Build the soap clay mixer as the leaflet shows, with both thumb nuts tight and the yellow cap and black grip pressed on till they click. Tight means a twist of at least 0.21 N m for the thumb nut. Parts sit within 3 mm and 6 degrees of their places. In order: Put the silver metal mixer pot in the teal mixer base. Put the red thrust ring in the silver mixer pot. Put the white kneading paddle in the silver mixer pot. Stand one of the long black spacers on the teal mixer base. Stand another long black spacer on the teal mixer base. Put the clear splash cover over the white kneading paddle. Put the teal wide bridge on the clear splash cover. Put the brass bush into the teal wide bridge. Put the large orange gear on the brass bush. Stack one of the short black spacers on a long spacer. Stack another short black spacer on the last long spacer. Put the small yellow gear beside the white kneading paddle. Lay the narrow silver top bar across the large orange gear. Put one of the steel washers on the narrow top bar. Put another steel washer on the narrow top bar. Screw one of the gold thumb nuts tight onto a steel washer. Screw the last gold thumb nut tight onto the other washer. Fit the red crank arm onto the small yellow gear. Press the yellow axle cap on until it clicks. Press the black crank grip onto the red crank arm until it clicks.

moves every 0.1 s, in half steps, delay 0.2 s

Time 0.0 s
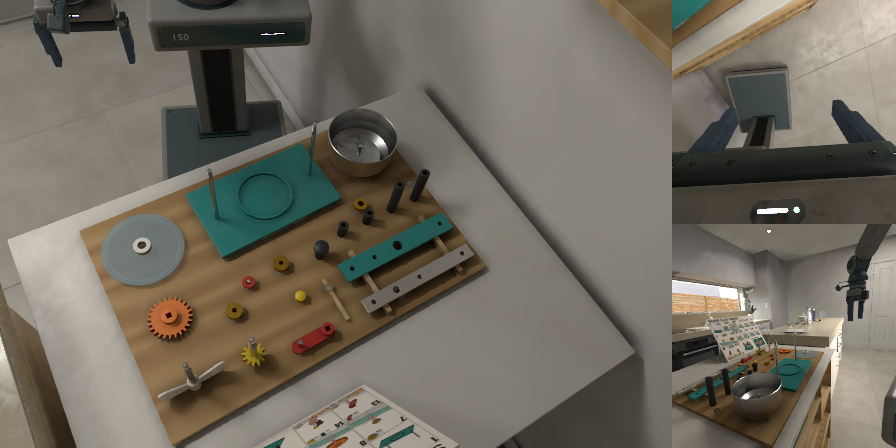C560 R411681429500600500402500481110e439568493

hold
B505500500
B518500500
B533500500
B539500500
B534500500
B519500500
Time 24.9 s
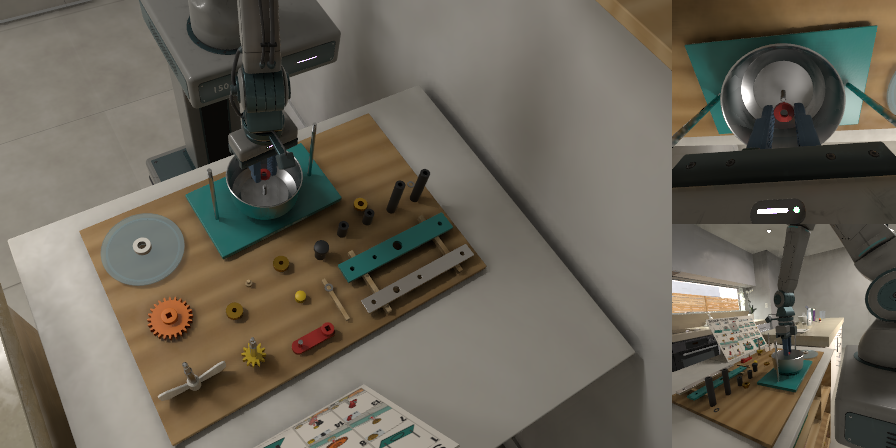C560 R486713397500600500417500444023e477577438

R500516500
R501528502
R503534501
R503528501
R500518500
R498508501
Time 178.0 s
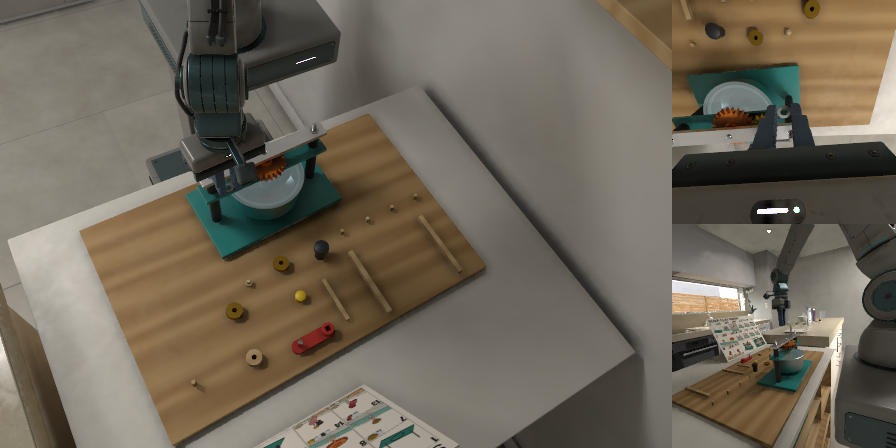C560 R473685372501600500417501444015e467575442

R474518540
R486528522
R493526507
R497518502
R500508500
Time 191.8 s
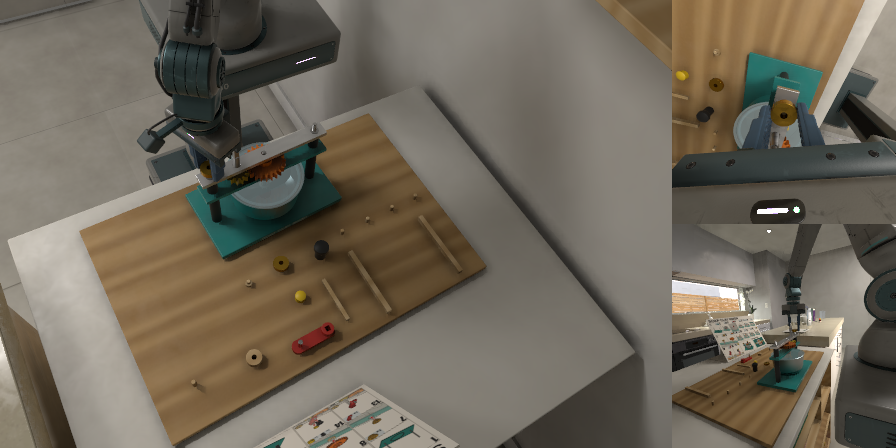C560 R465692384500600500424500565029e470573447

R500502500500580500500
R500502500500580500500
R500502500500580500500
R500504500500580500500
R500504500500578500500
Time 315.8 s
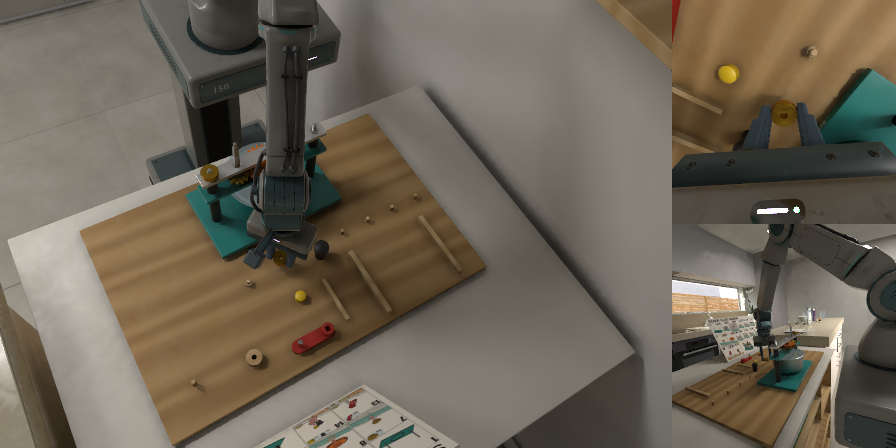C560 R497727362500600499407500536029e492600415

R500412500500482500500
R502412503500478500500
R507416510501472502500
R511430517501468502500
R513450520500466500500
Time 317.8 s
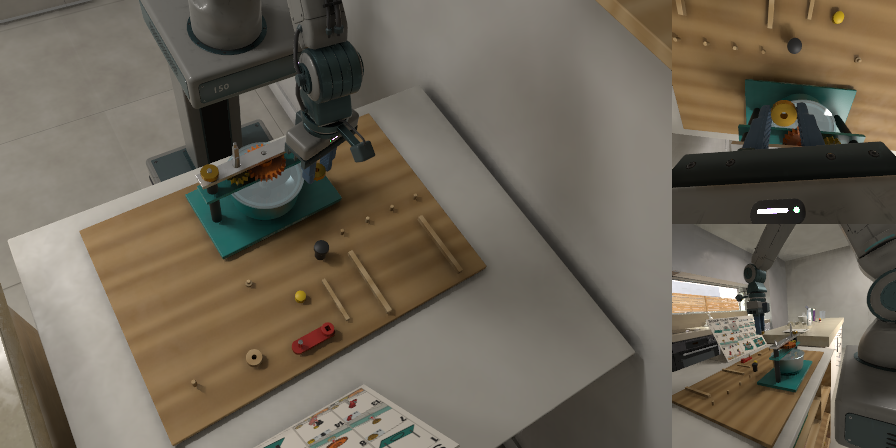C560 R510688383501600500431501427029e479575445

R516490530500464500500
R516490528500464500500
R516490528500466500500
R516490528500466500500
R515490529500464500500
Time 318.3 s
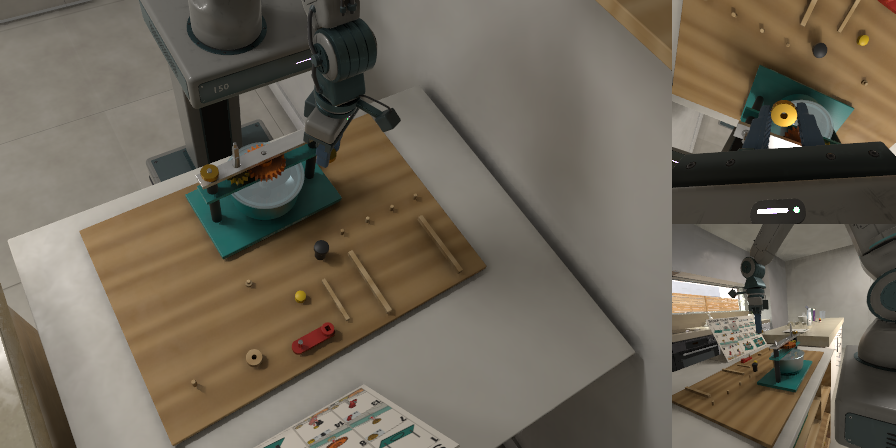C560 R515685391500600500459500409029e478573450

R509492528500464500500
R502492528500466500500
R494496526502466499500
R488500525502464499500
R486500522500464500500
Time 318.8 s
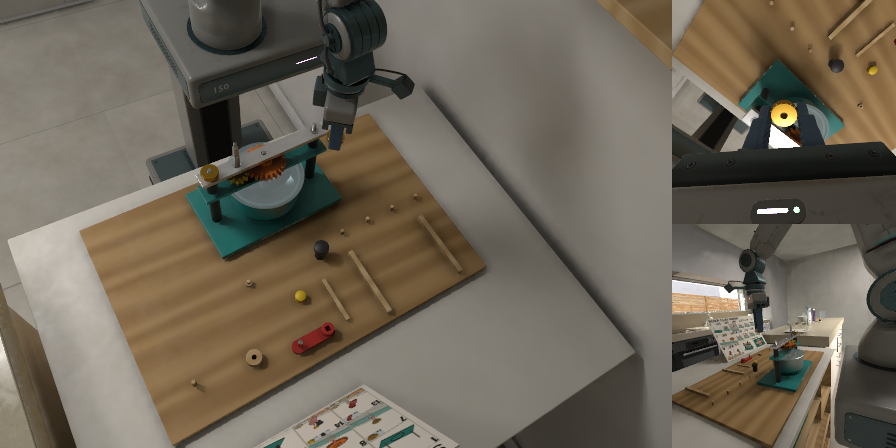C560 R518683399500600500491500400029e476571455

R484500523500466500500
R484500523500466500500
R484502523500464500500
R484500523500464500500
R484498523500466500500
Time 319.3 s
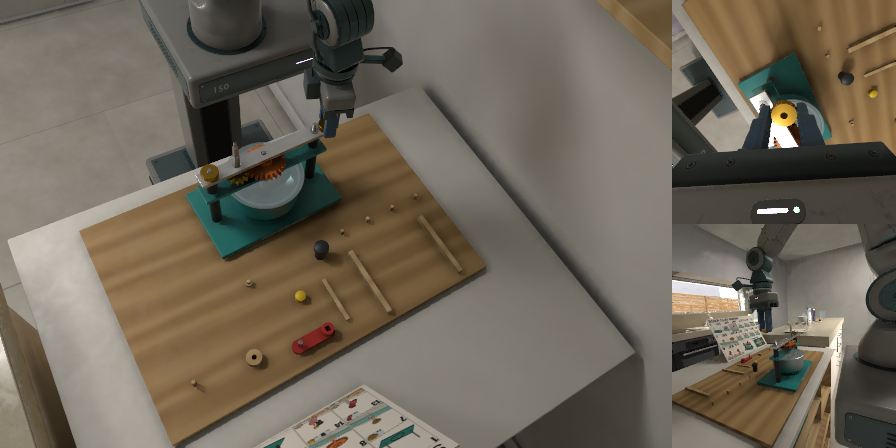C560 R514683405501600500524500403029e473569459

R484500523501468502500
R487504521500470500500
R490516517500476500500
R492524510500486500500
R496524505500494500500
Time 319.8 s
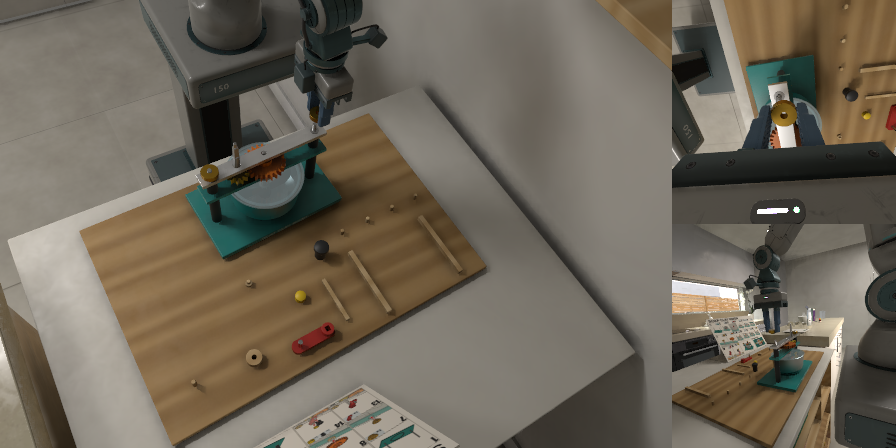C560 R510684411500600500552500415029e470568464

R498518501
R500510500
hold
hold
hold
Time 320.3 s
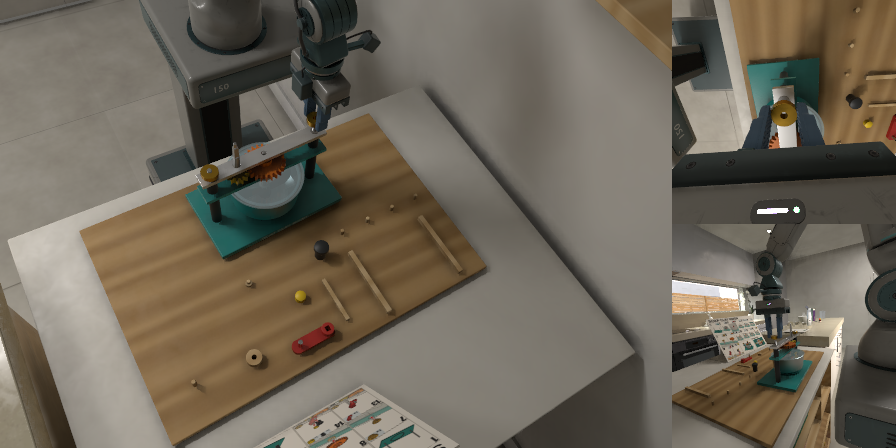C560 R509689412500600500556500417029e471568462

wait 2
R501500502
R501502502
R501504502
R500504500
R500504500
R500504500
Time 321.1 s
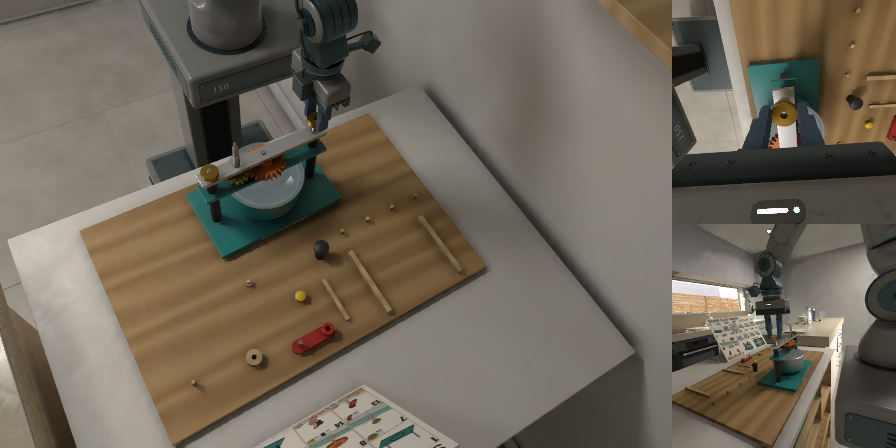C560 R510690412500600500556500417029e471568462

R500504500
R500504500
R500504500
R500504500
R500504500
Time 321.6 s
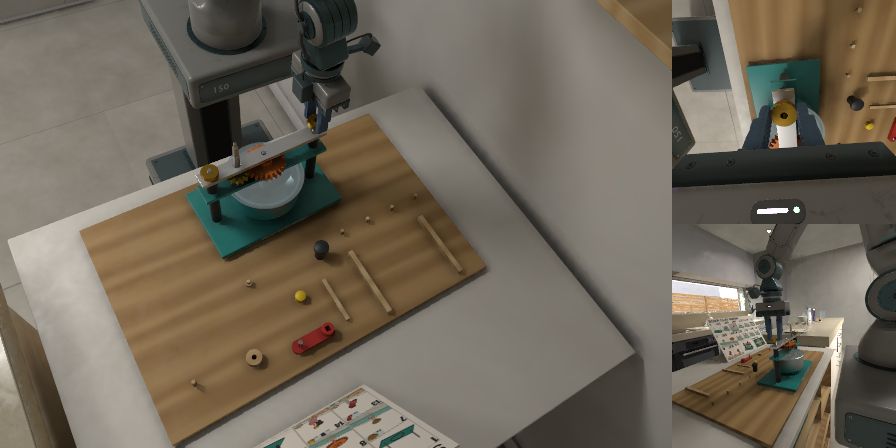C560 R510691412500600500556500417029e472569461

R500504500
R500504500
R500504500
hold
R500502500
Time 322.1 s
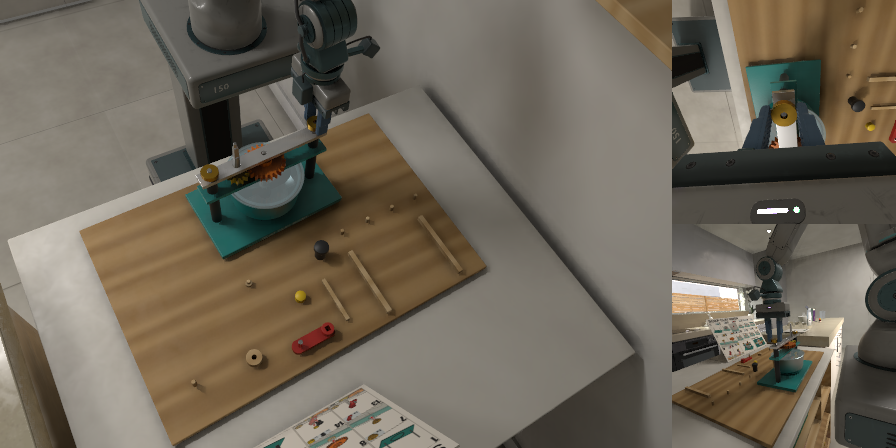C560 R510692412500600500556500417029e472569460

R500504500
R500504500
R500504500
R500500500
hold
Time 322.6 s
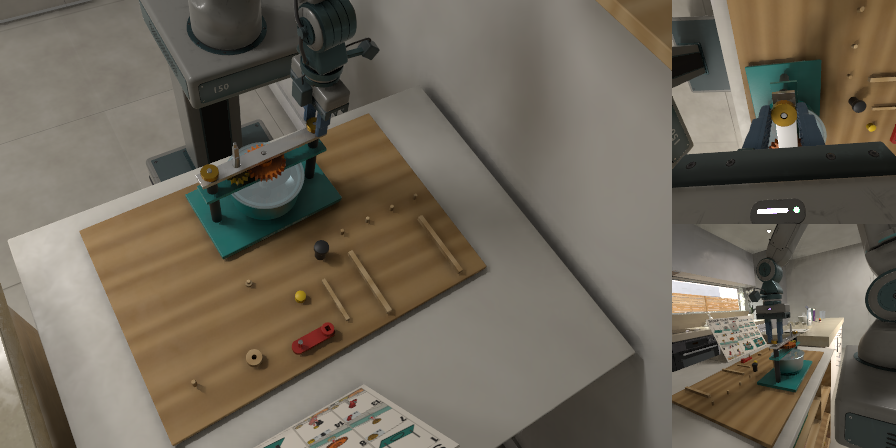C560 R509693412500600500556500417029e473569459

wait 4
R500500500500516500500
R500500500500536500500
R500500500500558500500
R500500500500574500500
R500500500500580500500
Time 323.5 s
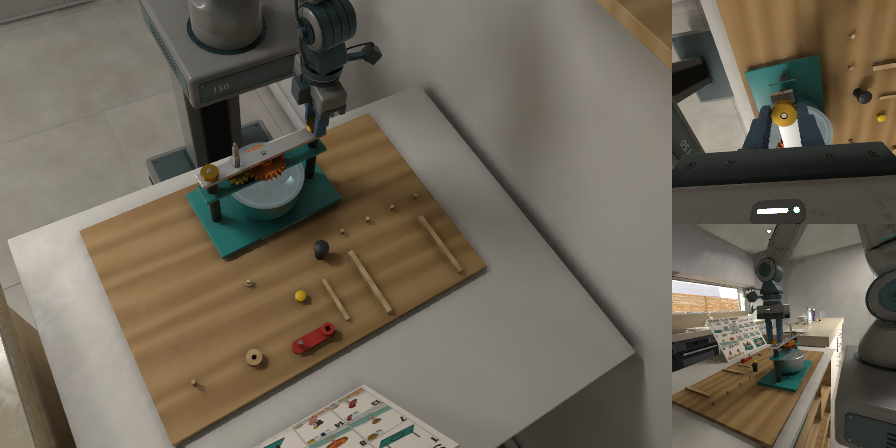C560 R509693412500600500540500408029e473569459

R500500500500582500500
R500500500500582500500
R500500500500582500500
R500500500500582500500
R500502500500582500500
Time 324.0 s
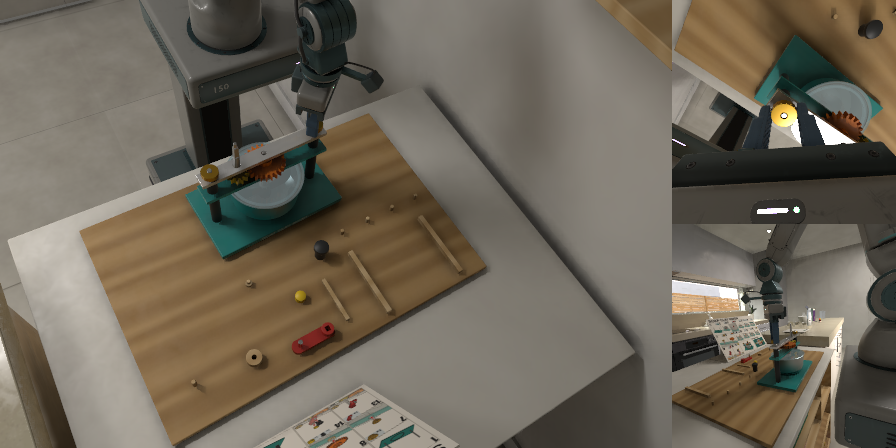C560 R509693412500600500466500406029e474569460

R500502500500582500500
R500502500500582500500
R500502500500582500500
R500502500500582500500
R500502500500582500500
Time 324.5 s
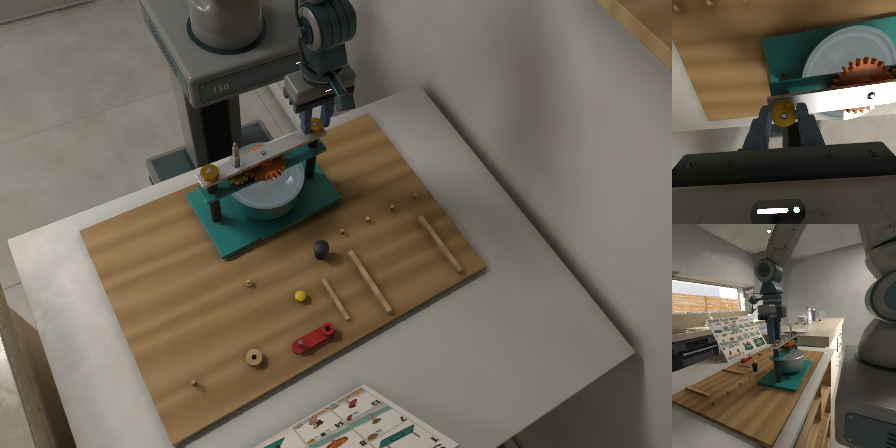C560 R508693412500600500410500456029e475569461

R500502500500582500500
R500502500500582500500
R501502502500582500500
R501502502500582500500
R501502502500582500500
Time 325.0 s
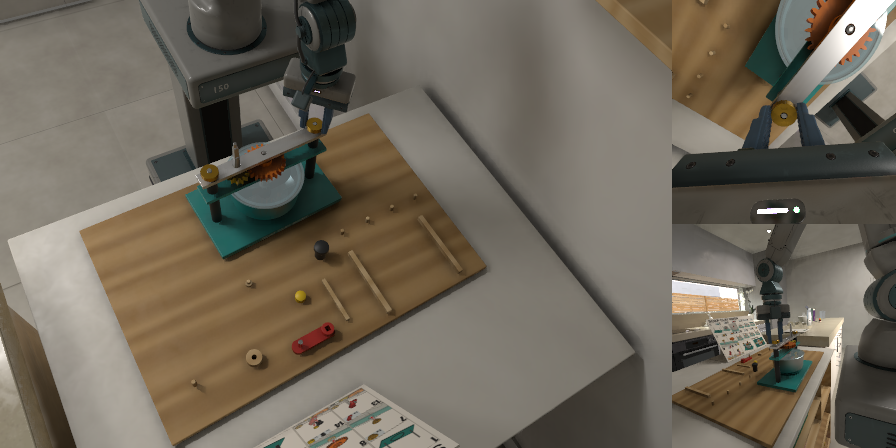C560 R508693412500600500405500531029e477569461

R501502502500582500500
R501502502500582500500
R501502502500582500500
R501502502500580500500
R501502502500566500500
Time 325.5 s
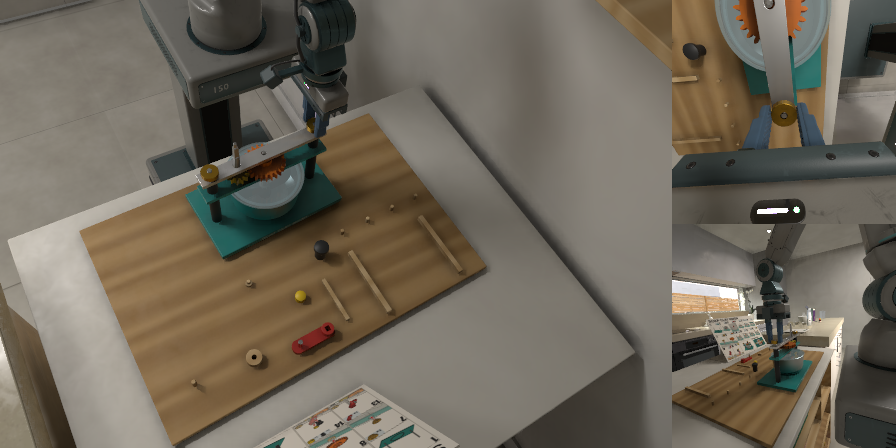C560 R508693413500600500453500588029e478569462

R501502502500546500500
R503502501500524500500
hold
hold
R500500500500500500500
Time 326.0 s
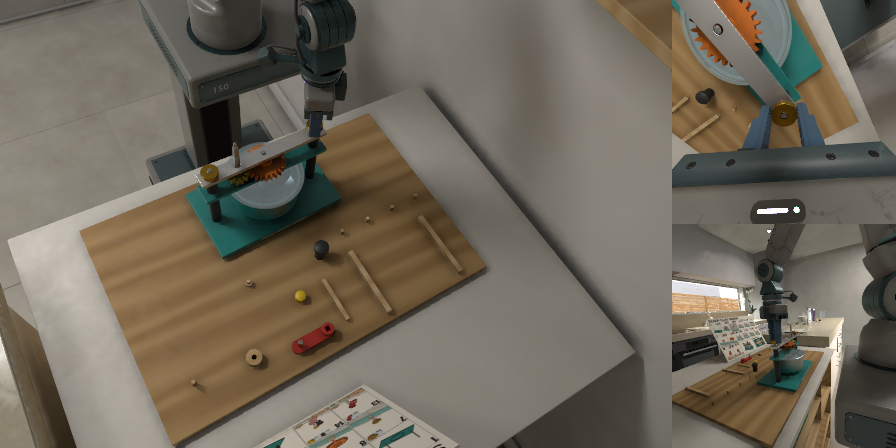C560 R509693413499600500496500600029e479569463

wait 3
R500500500500500500514
R500500500500500500510
hold
hold
R500500500
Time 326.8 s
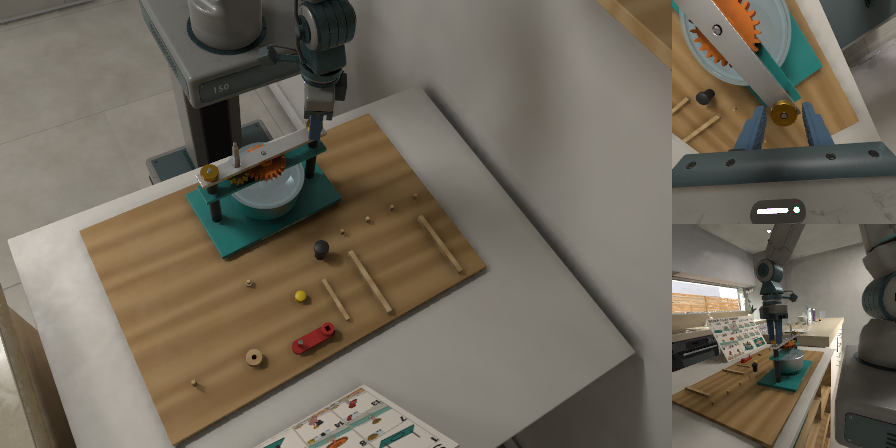C560 R509693413499600500497500600039e479569463

hold
R503502501500498500500
R503502501499482498500
R500500500499462498500
R498500501500436500500
R500500500501414502500
R500500500500402500500
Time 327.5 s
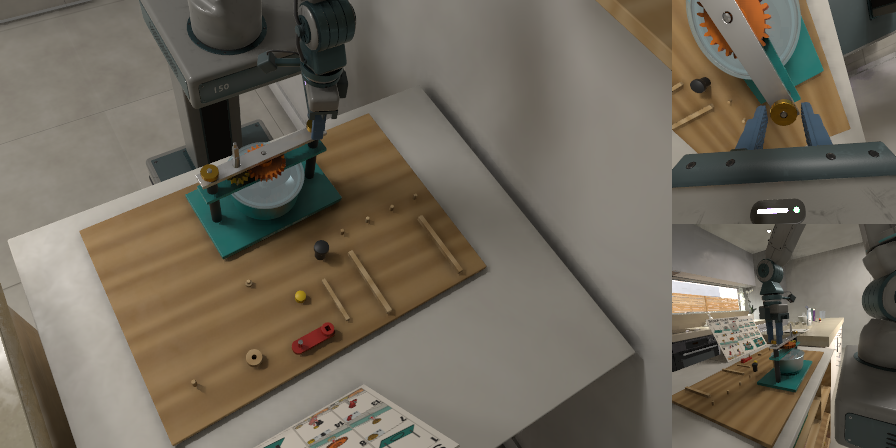C560 R509693413500600499477501597039e478569463

R500500500500400500500
R499500498500400500500
R499500498500400500500
R500500500500400500500
R501498502500400500500
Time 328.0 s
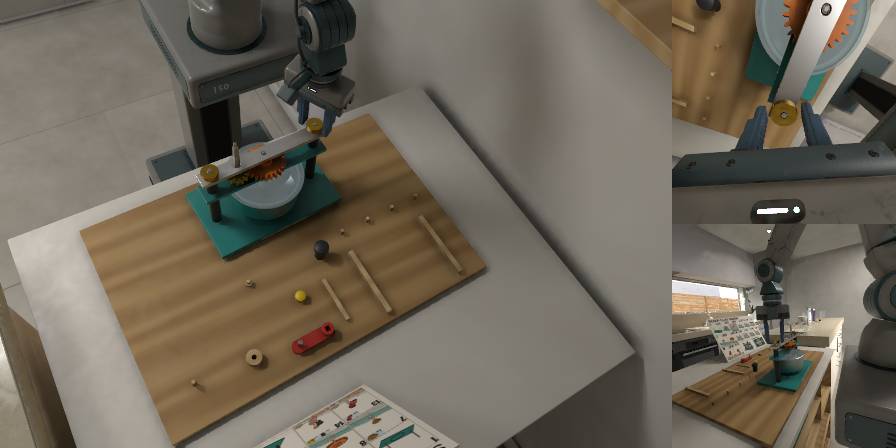C560 R508693412500600499409501541039e477569462

R500500500500400500500
R500500500500400500500
R500500500500400500500
R500500500500400500500
R500500500500400500500
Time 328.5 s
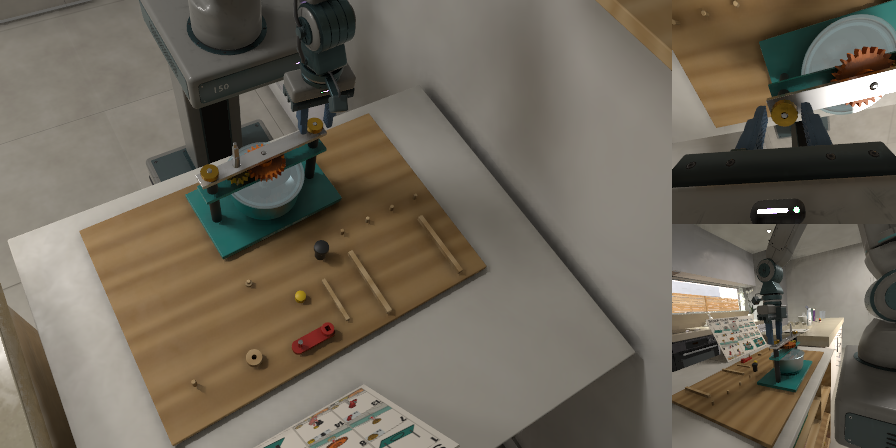C560 R509693412501600500413501451039e475569461

R500500500500400500500
R500500500498400501500
R500500500498400501500
R500500500500400500500
R500500500500400500500
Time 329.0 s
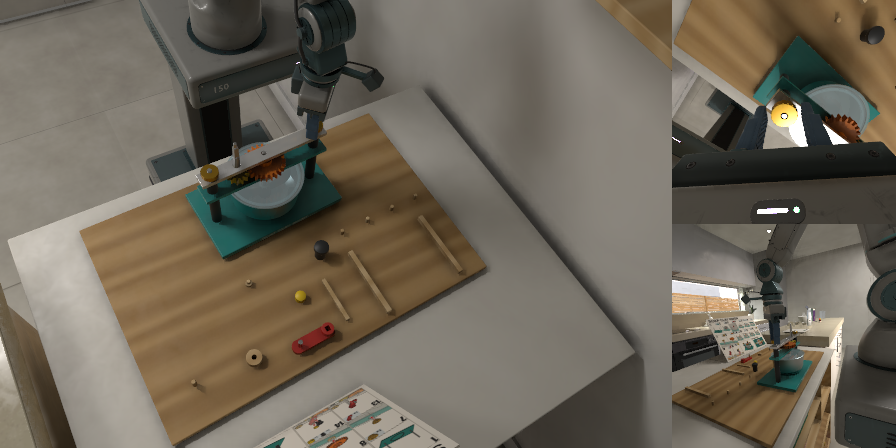C560 R509693412500600500488500401039e474569460

R499500498500400500500
R500500500500400500500
R500500500500400500500
R500500500500402500500
R500500500500418500500
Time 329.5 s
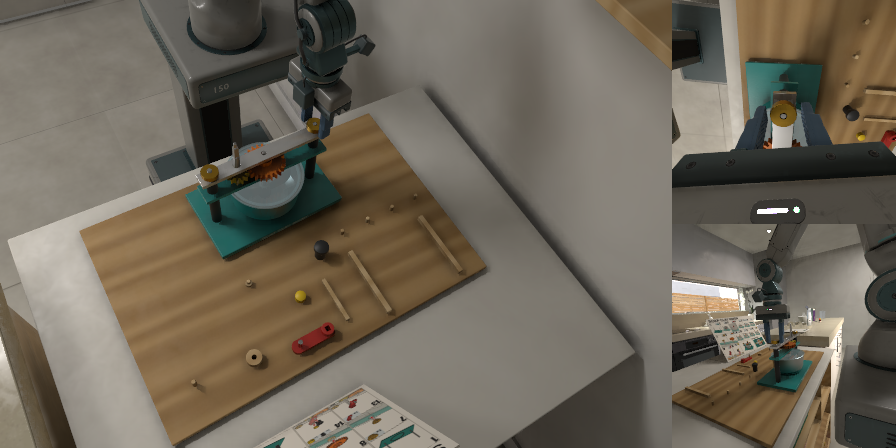C560 R510693412500600500573500432039e472569458

R500500500500438500500
R499500498500464500500
hold
hold
R498500501500500500461
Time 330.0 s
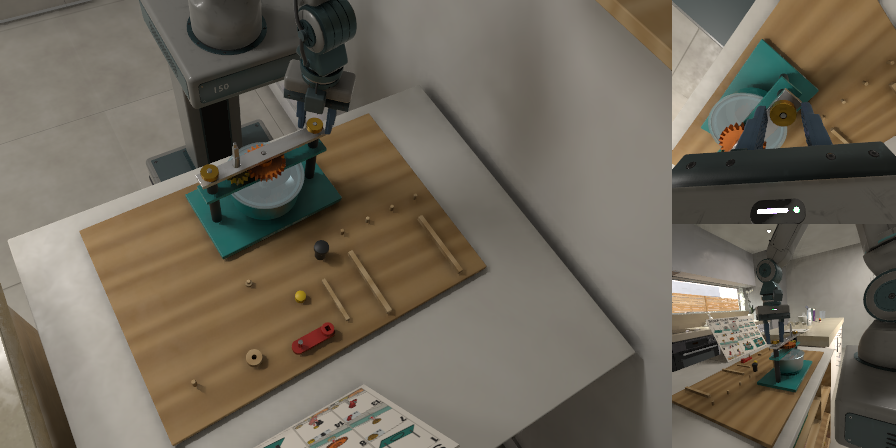C560 R510693412500600501599500483039e471570457

hold
hold
hold
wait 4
R500498500500522500500
R500498500500546500500
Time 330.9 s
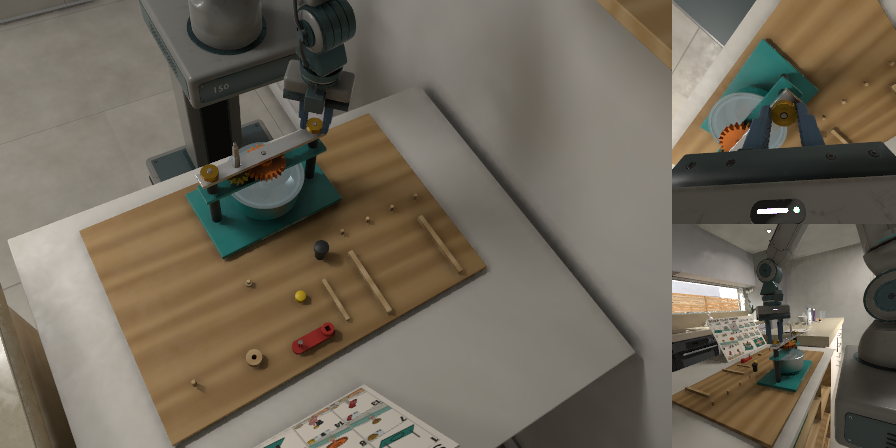C560 R510693412500600501599500483029e471569457

R500498500500570500500
R500498500500590500500
R500498500500598500500
R500498500500600500500
R500498500500600500500
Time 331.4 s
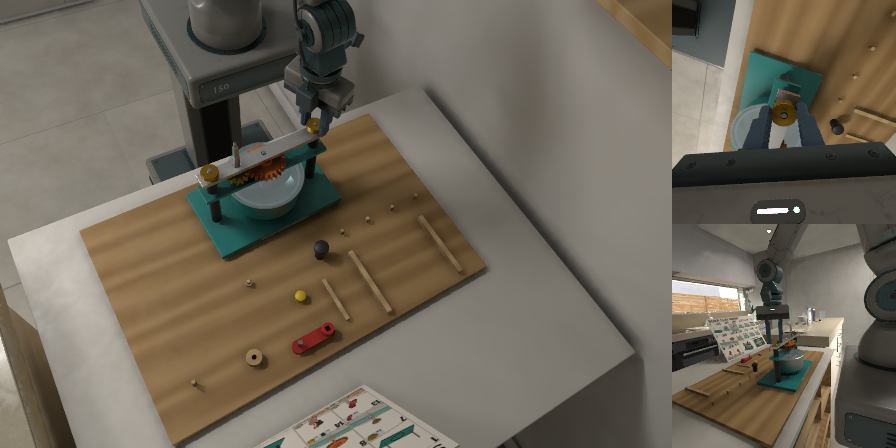C560 R509693412500600501579500438029e472569458

R500498500500600500500
R500500500500600500500
R500500500500600500500
R500500500500600500500
R500500500500600500500
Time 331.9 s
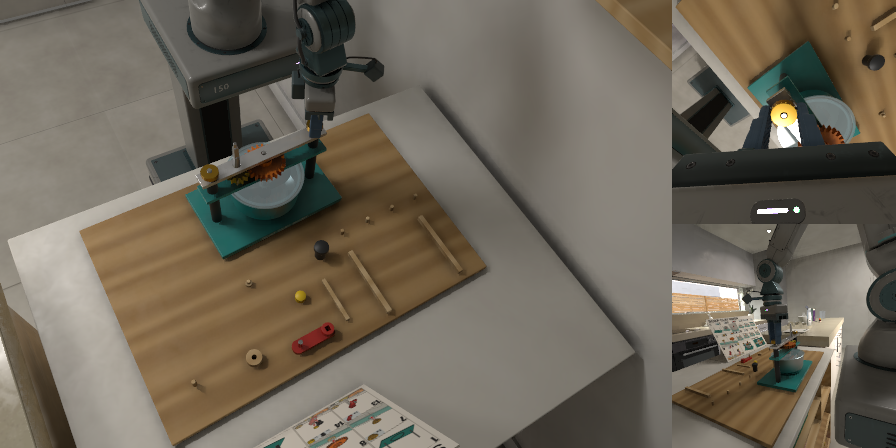C560 R509694412501600500497500400029e474569459

R500500500500600500500
R500500500500600500500
R500500500500600500500
R500500500500600500500
R500500500500600500500
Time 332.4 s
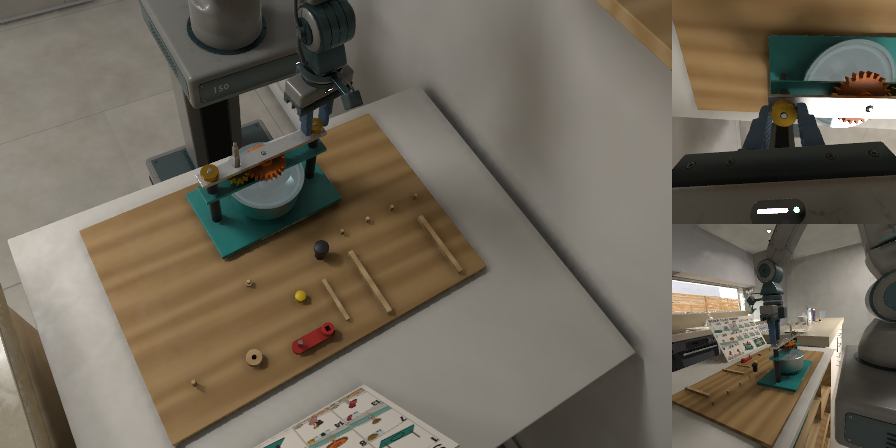C560 R508694412500600500418500443029e475569460

R500500500500600500500
R500500500500600500500
R500500500500600500500
R500500500500600500500
R500500500500600500500
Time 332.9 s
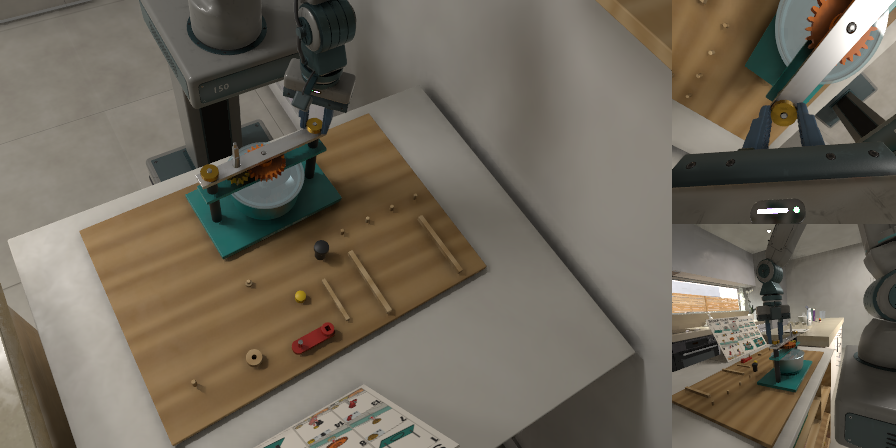C560 R508694413500600499405500532029e477569461

R500500500500600500500
R500500500500598500500
R500500500500580500500
R500500500500556500500
R500500500500530500500
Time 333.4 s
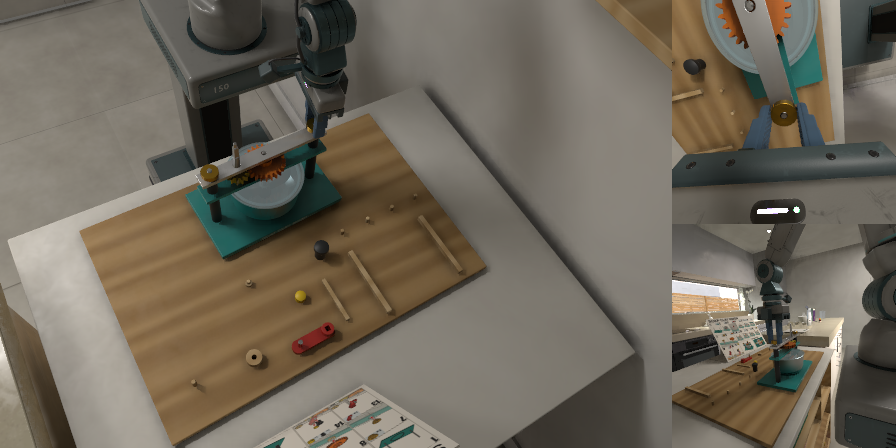C560 R509694413500600500470500595029e479569462

hold
R500500500500502500500
hold
hold
R500500500500500500515
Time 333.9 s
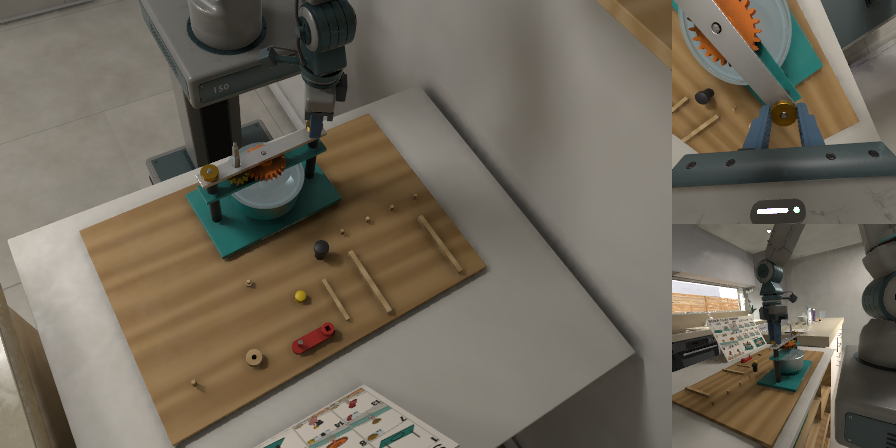C560 R509694413499600500496500600029e479569463

R500500500500500500510
hold
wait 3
R500498500500496500500
R500498500500478500500
R500500500500458500500
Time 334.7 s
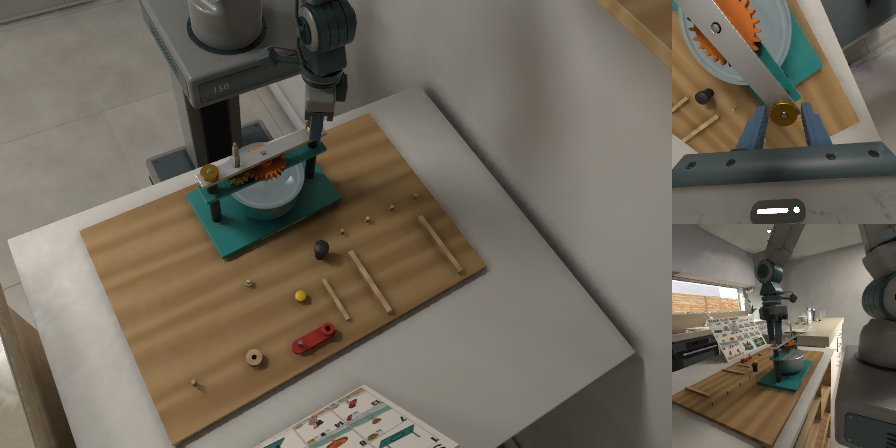C560 R509694413499600500496500600039e479569463

R500500500500432500500
R500500500500410500500
R500500500500402500500
R500500500500400500500
R500500500500400500500
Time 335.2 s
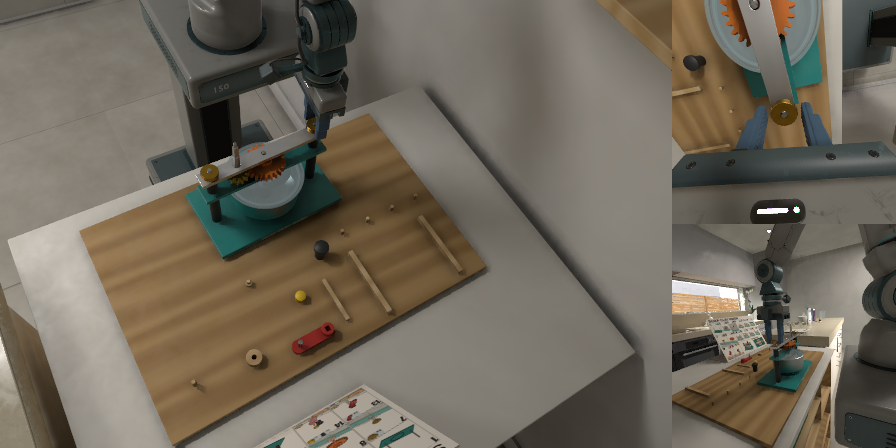C560 R509693413500600499450500586039e478569462

R500500500500400500500
R500500500500400500500
R500500500500400500500
R500500500500400500500
R500500500500400500500
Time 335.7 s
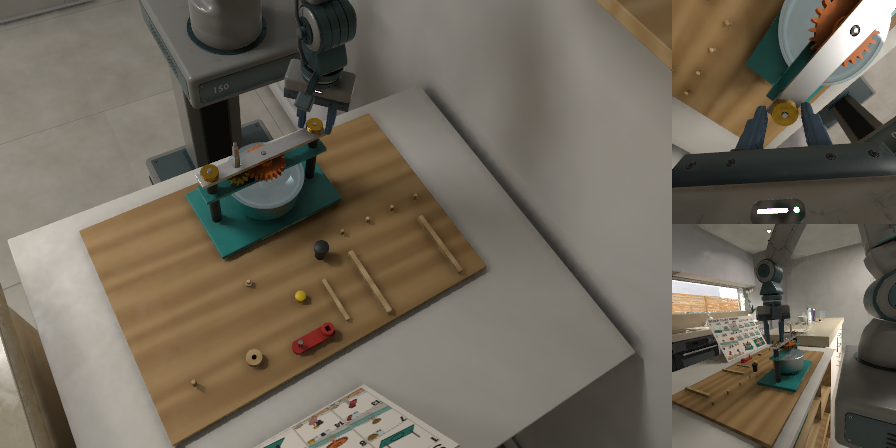C560 R509694412500600499401500511039e477569461

R500500500501400502500
R500500500501400502500
R499500498500400500500
R497500499500400500500
R498500501500400500500
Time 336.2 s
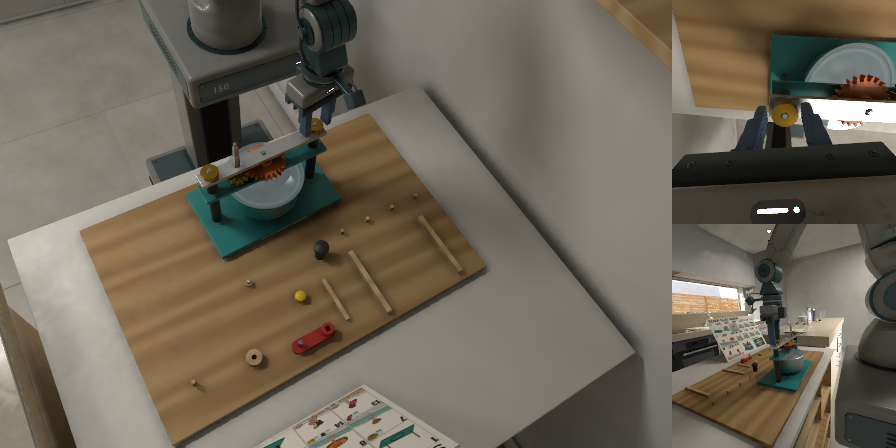C560 R509694412500600500433500426039e475569460

R501500502500400500500
R500500500500400500500
R500500500500400500500
R500500500500400500500
R500500500500400500500
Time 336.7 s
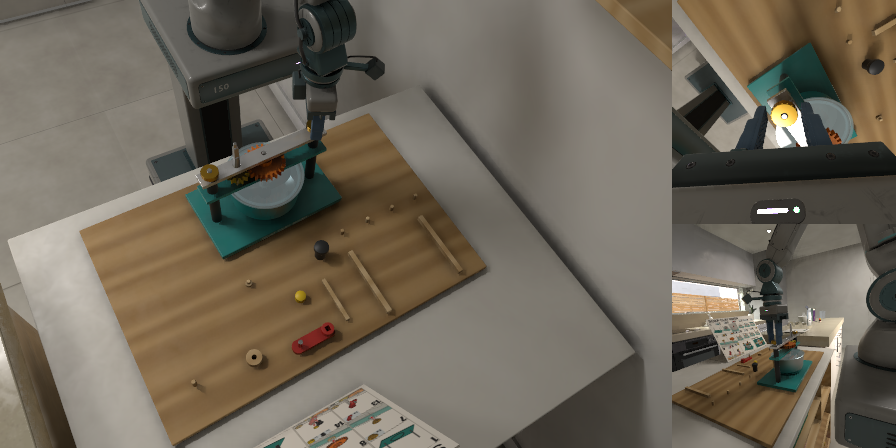C560 R509694412500600500520500402039e473569459

R499500498500400500500
R499500498500404500500
R500500500500422500500
R501498502500444500500
R500498500500470500500
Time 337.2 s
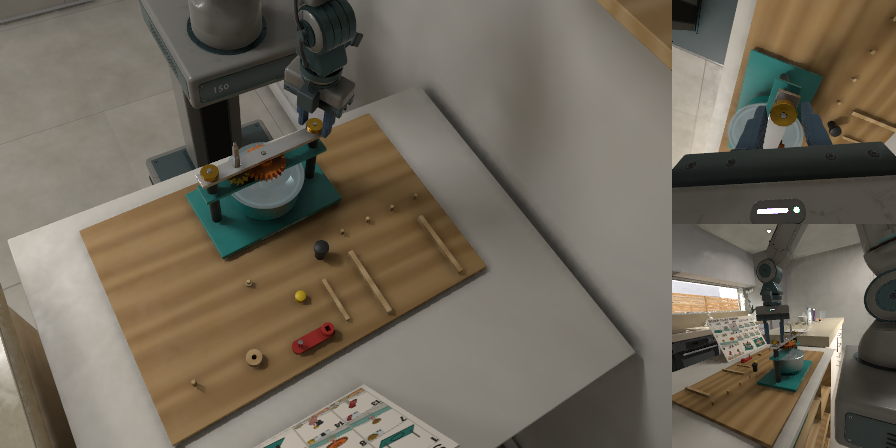C560 R510694412500600500590500457039e472570457

R499500498500490500500
hold
R500500500500500500461
hold
hold
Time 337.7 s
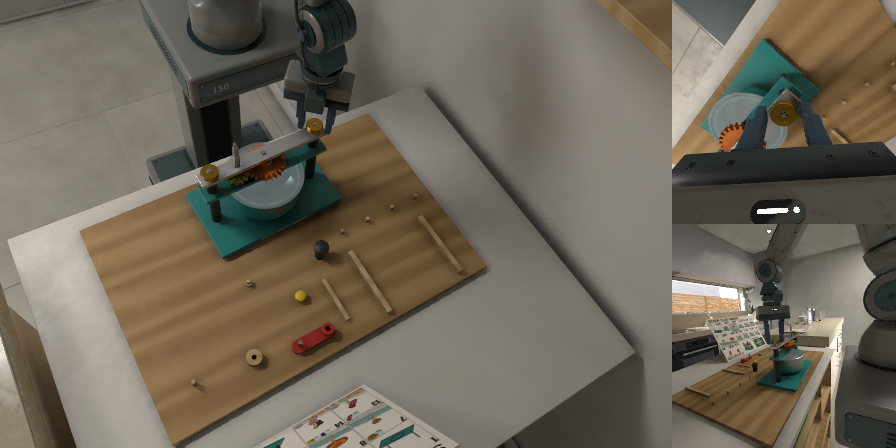C560 R510694412500600500599501483039e471570457

hold
hold
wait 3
R500500500500522500500
R500500500500546500500
R500500500500570500500
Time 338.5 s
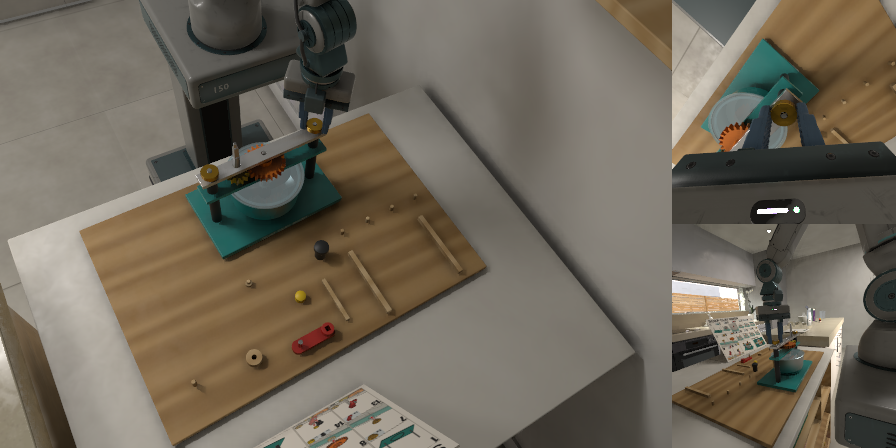C560 R510694412499600500598501481029e471570457

R500500500500588500500
R500500500500598500500
R500500500500600500500
R500500500500600500500
R500500500500600500500
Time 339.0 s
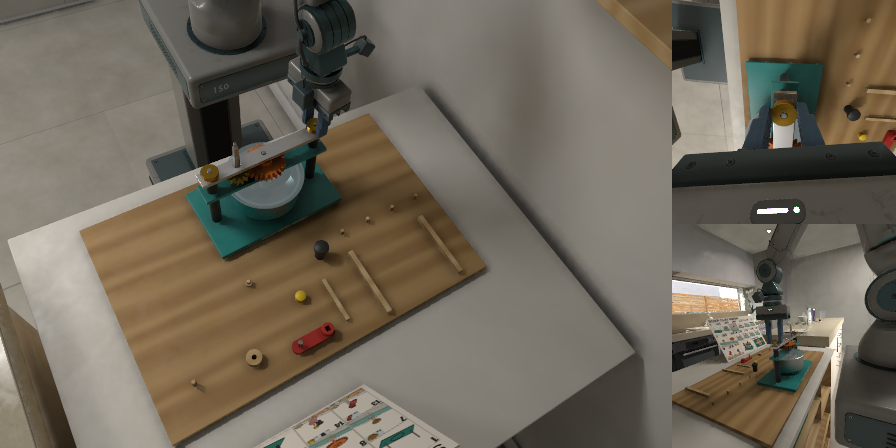C560 R509694412500600501559501419029e472569458

R500500500500600500500
R500500500500600500500
R500500500500600500500
R500500500500600500500
R502500499500600500500
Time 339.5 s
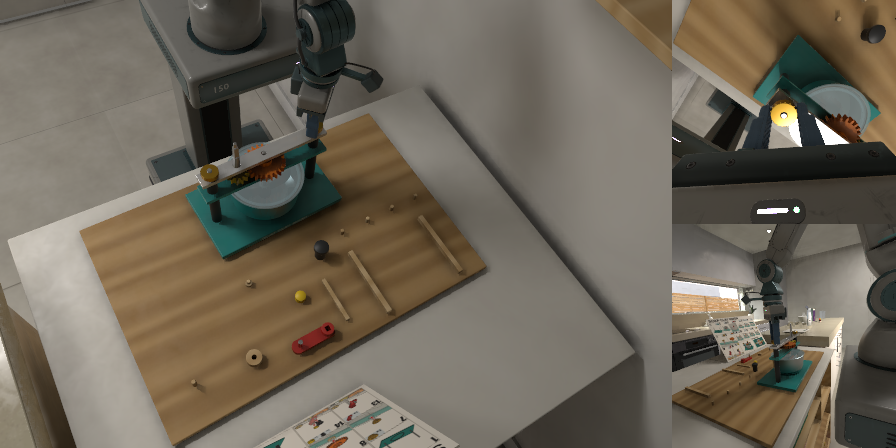C560 R509694412501600500470501405029e474569459

R502500499500600500500
R502500499500600500500
R502500499500600500500
R500500500500600500500
R500500500500600500500
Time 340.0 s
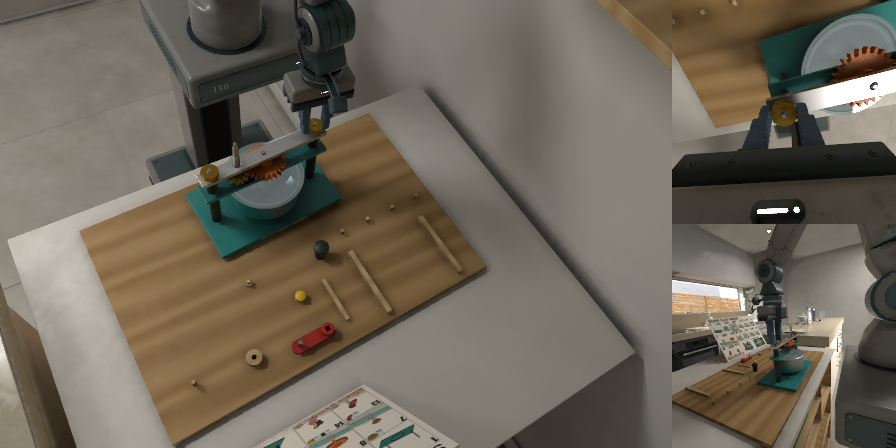C560 R508694412501600500405500468029e476569460

R500500500500600500500
R500500500500600500500
R500500500500600500500
R500500500500600500500
R500500500500600500500
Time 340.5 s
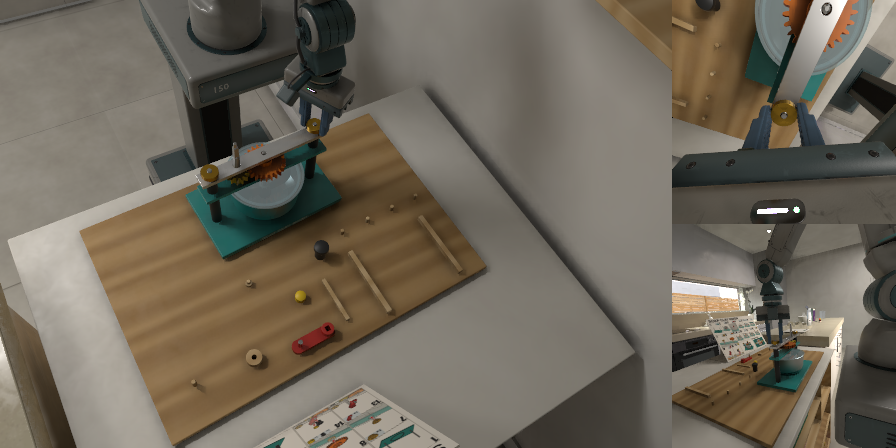C560 R508694413500600499418501557029e477569461

R500500500500598500500
R500500500500580500500
R500500500500558500500
R500500500500530500500
R500500500500510500500
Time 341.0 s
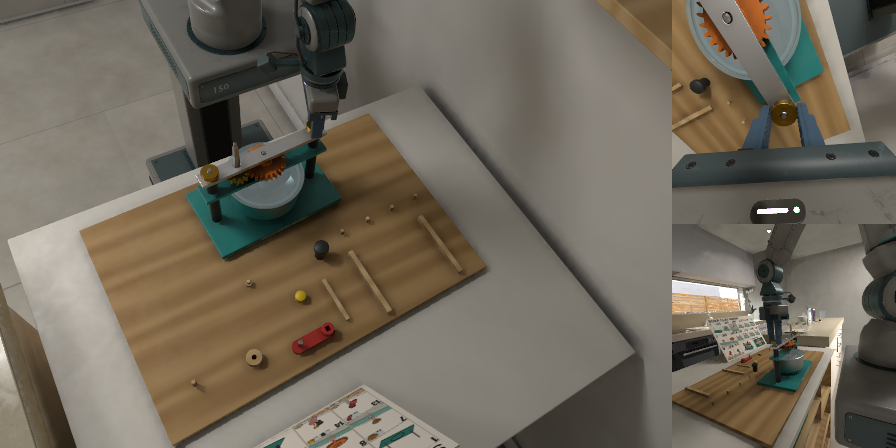C560 R509694413500600499487501599029e479569462

hold
hold
R500500500500500500514
R500500500500500500510
hold
hold
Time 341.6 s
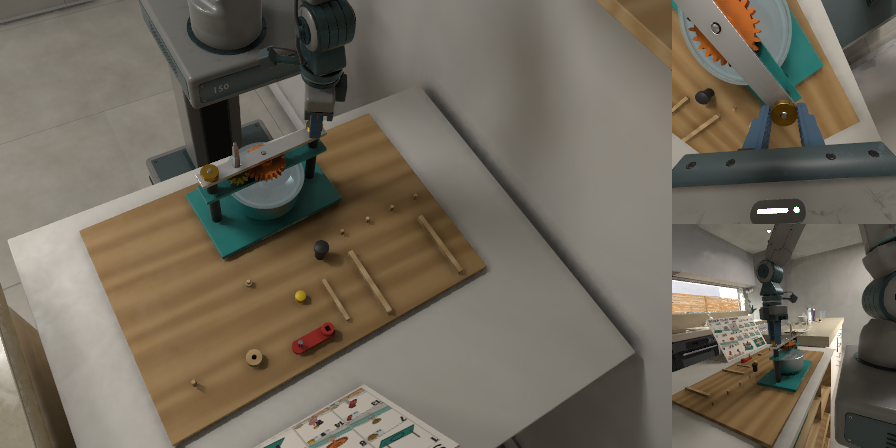C560 R509694413500600499496501600036e479569463

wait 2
R500500500500496500500
R500500500500478500500
R500500500500456500500
R500500500500432500500
R500500500500412500500
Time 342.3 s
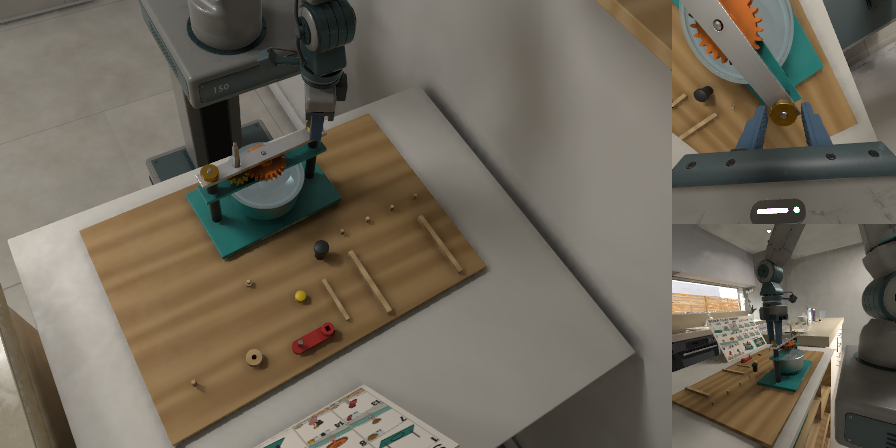C560 R509694413500600499490501599039e479569463

R500500500500402500500
R500500500500400500500
R500500500500400500500
R499500498500400500500
R499500498500400500500
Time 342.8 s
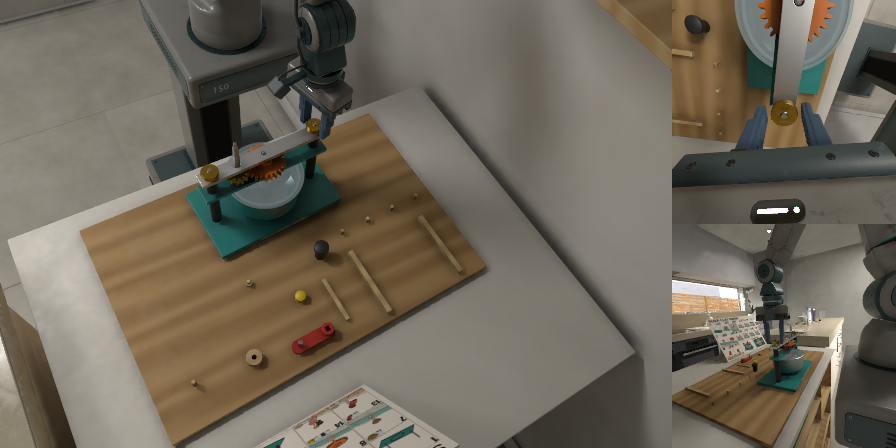C560 R509694413500600499422501562039e478569462

R500500500500400500500
R500500500500400500500
R500500500500400500500
R500500500500400500500
R500500500500400500500
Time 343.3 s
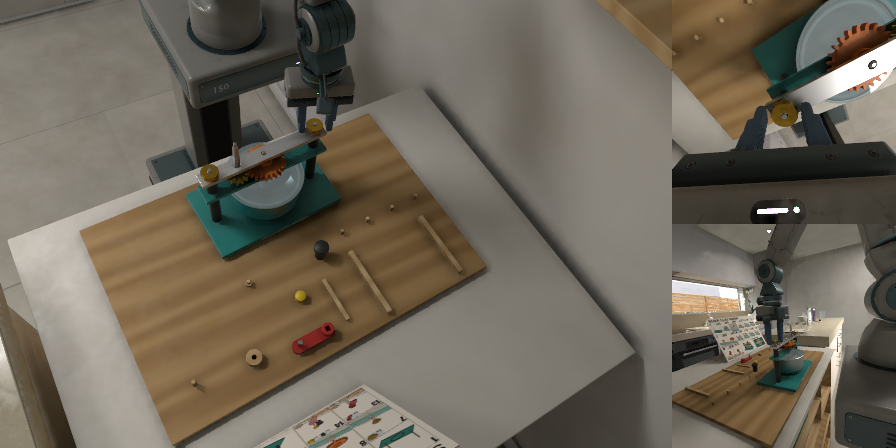C560 R508694412501600500404501473039e476569460

R500500500498400501500
R500500500498400501500
R498500501500400500500
R498500501501400502500
R500500500501400502500
